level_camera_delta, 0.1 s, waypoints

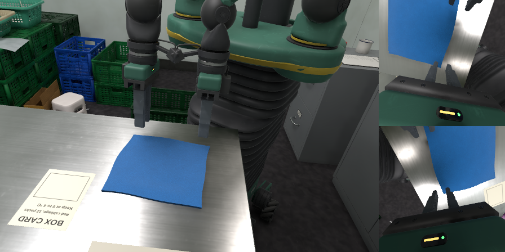R -91 355 569, -2 99 -12, -19 -12 -97, 25. L 63 356 544, -1 99 -12, 13 12 98, 25. Camera 407, 4 54 84, 100 -8 0

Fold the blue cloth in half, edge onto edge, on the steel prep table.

R501504500499495501500 L498504502500503500500
